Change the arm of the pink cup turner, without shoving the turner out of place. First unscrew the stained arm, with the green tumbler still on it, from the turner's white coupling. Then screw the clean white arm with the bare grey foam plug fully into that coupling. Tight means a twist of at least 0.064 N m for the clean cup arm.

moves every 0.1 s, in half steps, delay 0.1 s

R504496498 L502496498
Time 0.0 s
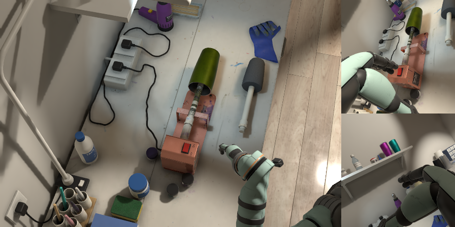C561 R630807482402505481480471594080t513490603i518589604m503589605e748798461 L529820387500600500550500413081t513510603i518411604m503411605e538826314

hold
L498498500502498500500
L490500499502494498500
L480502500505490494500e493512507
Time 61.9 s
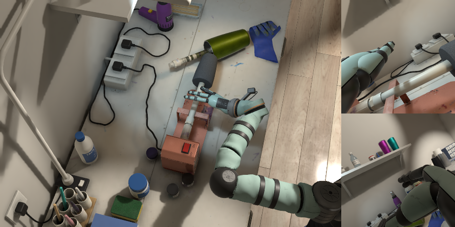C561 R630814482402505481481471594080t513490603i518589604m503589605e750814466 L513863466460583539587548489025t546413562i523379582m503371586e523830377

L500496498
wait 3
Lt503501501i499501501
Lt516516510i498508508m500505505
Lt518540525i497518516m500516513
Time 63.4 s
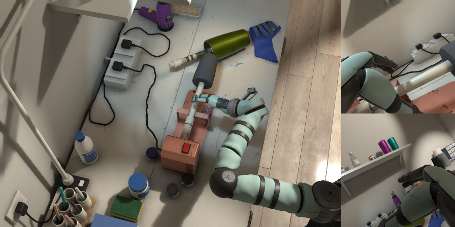C561 R630814482402505481481471594080t513490603i518589604m503589605e749813466 L513863465460583539587548489081t515510603i518410604m504410605e523830376

L504492504496500502500
L507488513491500505500
L513482528483500512500
L518476542476500518500
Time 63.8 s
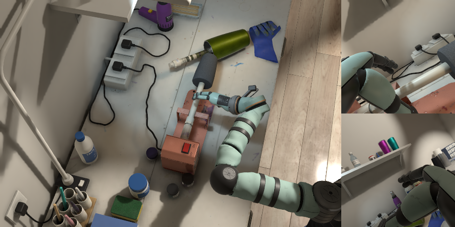C561 R630814482402505481481471594080t513490603i518589604m503589605e750813466 L514861468457584534586550487081t513511603i518410604m504410605e523830379

L521474550476500520500
L522478557478498520500
L523488569486498521500e537502588
L520504578494500519500
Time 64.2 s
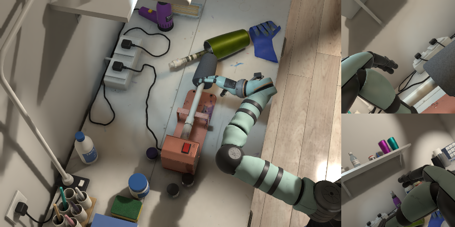C561 R630814482402505481481471594080t513490603i518589604m503589605e749813466 L518857480445581519578558478081t513511603i518410604m504410605e528829395

L508520577500502516500
L491534565505502511500
L474544540
L466544517
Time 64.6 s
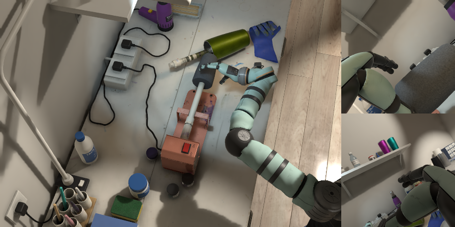C561 R630814482402505481481471594080t513490603i518589604m503589605e749813466 L518863496437575518572566478081t513511603i518410604m504410605e536834411

L469534505502502502500
L476524502
L484516500e503506506
L492508499
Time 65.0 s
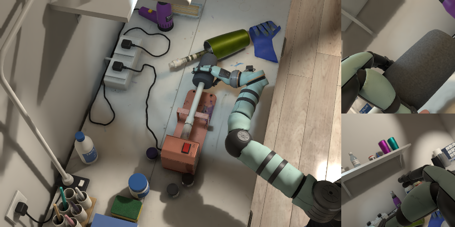C561 R630814482402505481481471594080t513490603i518589604m503589605e750814466 L512870498436575519571567478081t513511603i518410604m504410605e537838412

hold
hold
L500498498
hold
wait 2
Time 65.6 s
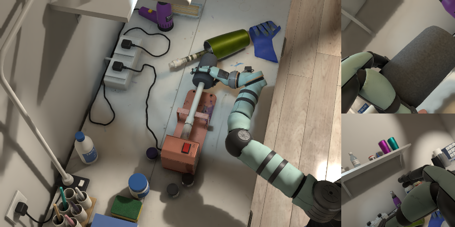C561 R630814482402505481481471594080t513490603i518589604m503589605e750814466 L511871498436575519571567478081t513511603i518410604m504410605e537838412

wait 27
Lt500492501i500508501m500504500
Lt500491501i500510501m500505500
Lt500492501i500508501m500505500
Lt500494500i500502500m500505500
Lt500494500i500500501m500505500
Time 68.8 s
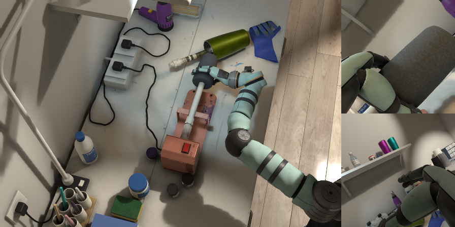C561 R630814482402505481481471594080t513490603i518589604m503589605e750814466 L511871498436575519571567478073t513502604i518419605m504415605e537838412

Lt500499500m500505500
Lt500501500m500505500
Lt500494501i500504501m500501500
Lt500486501i500508501m500502500
Lt500480500i499512501m500504500
L500496498500500498500t501480499i499512501m500506500
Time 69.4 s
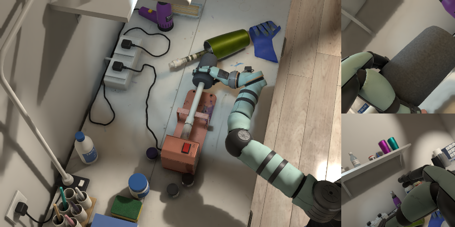C561 R630814482402505481481471594080t513490603i518589604m503589605e750814466 L511871498436575519571567478068t513499605i518418605m504419605e537838412

L498496498499500492500
L498494496496498483500
L498494496493498475500t501481500
L498494498491500469500
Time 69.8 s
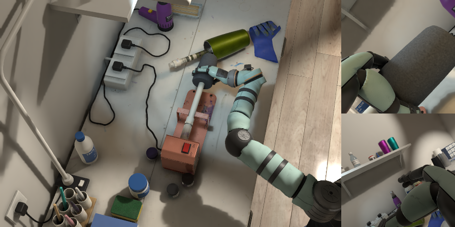C561 R630814482402505481481471594080t513490603i518589604m503589605e750814466 L511871498443580517577560476067t513498604i518419605m504419605e537838412

L498494498491500467500
L498494498491500467500
L498494498489500467500
L498496498490500465500
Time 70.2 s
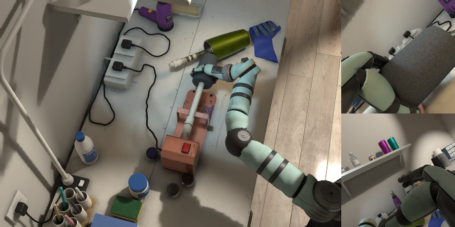C561 R630814482402505481481471594080t513490603i518589604m503589605e750814466 L511871498464593511589537473067t513499604i518419605m504419605e537835411

L498496498490500465500
L498496496491500467500
L498496496494500475500
L500496498496500483500
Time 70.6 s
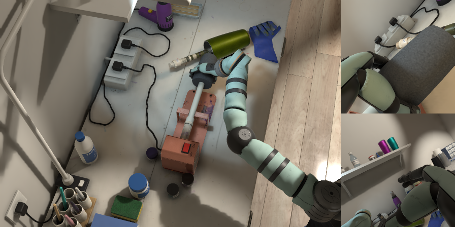C561 R630814482402505481481471594080t513490603i518589604m503589605e750814466 L511872498487599504595513471067t513498605i518419605m504419605e538834413

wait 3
L500496496t500484499i500511501
Lt500493500i500505501m500503500
Lt500501500i500499500m500499500
hold
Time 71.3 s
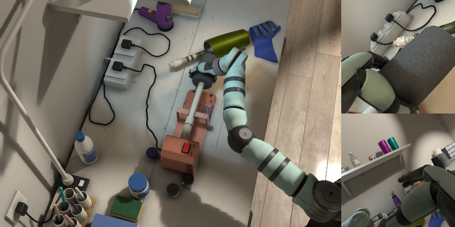C561 R630814482402505481481471594080t513490603i518589604m503589605e750814466 L511871498492600502595509471069t513500604i517418605m504419605e539834414

Lt500501500i500498500m500498500
Lt500501500i500498500m500498500
Lt500503500i500497500m500496500
Lt500511498i500494499m500493500
Lt500509499
Li500498500m500497500
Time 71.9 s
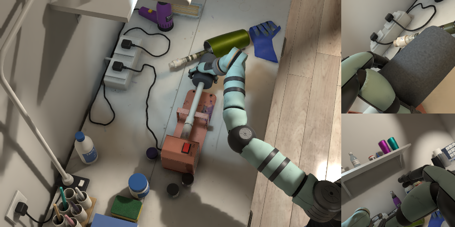C561 R630814482402505481481471594080t513490603i518589604m503589605e750814466 L512871498492600502595508471081t513507604i518410604m503412605e539834414

Lt500501500
Li500501500
Li500501500
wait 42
L502488496
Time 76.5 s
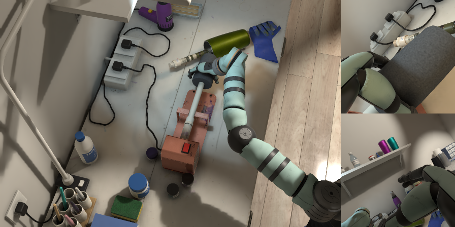C561 R630814482402505481481471594080t513490603i518589604m503589605e750814466 L512871498492600502595508471081t513510603i518411604m503410605e539834414

L502474496
L504446496
L507420495
L512416477502500504500e503458490
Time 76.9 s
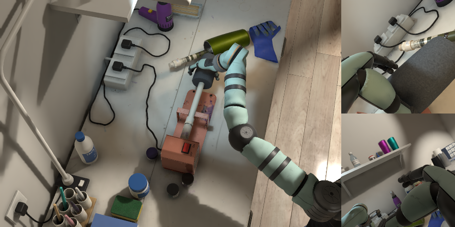C561 R630814482402505481481471594080t513490603i518589604m503589605e750814466 L512863498492600502595508471081t513510603i518411604m503410605e539832414

L515428453503500512500
L517452429506500519500
L519478411506500521500
L520488404506500523500
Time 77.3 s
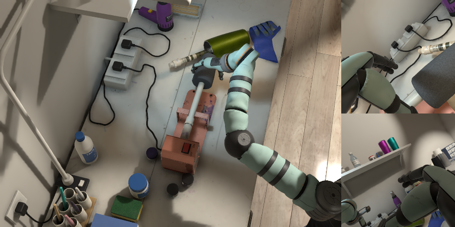C561 R630814482402505481481471594080t513490603i518589604m503589605e750814466 L515851486481598506594520471081t513510603i518411604m503410605e535823405

L520492402506498525500
L520492402506498525500
L520492404506500523500
L516494423504500519500
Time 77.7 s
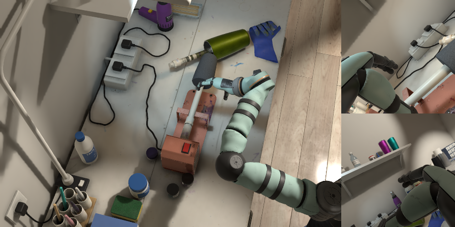C561 R630814482402505481481471594080t513490603i518589604m503589605e750814466 L518849465463592512588539473081t513510603i518411604m503410605e528821386

L509496449501498512500
L507498475499498506500
L503498490
hold
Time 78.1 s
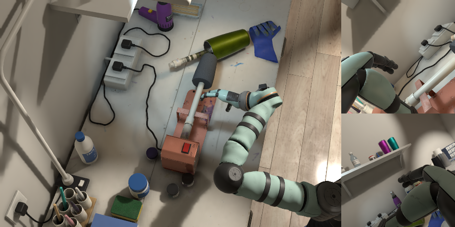C561 R630814482402505481481471594080t513490603i518589604m503589605e750814466 L520848456455588514584547474081t513510603i518411604m503410605e526820376

hold
hold
hold
hold
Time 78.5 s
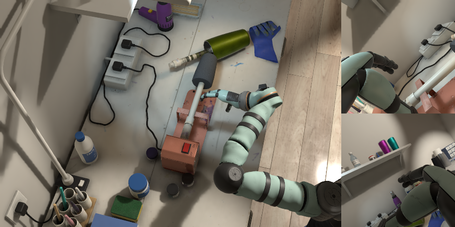C561 R630814482402505481481471594080t513490603i518589604m503589605e749814466 L520848456455589513585547474081t513510603i518411604m503410605e526820376

hold
hold
hold
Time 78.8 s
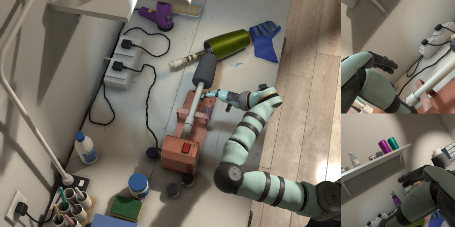C561 R630814482402505481481471594080t513490603i518589604m503589605e749814466 L520848456455589513585546474081t513510603i518411604m503410605e526820376

hold
hold
hold
hold
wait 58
done
